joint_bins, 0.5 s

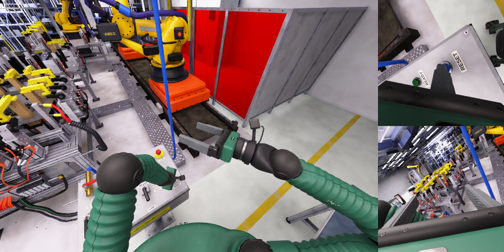R joints 100 77 136 141 125 -20 29, 398 -81 1438, 64 76 -7, 71 -63 -33, 110. L joints -22 40 2 124 8 -7 82, 473 15 943, 36 -16 -92, -84 37 -40, 0. Torso joints 755. Camera 112 -18 1747, 71 -13 -69, -18 -98 0

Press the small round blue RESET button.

129 128 129 129 128 128 128 255 123 75 120 145 132 163 124 91 128
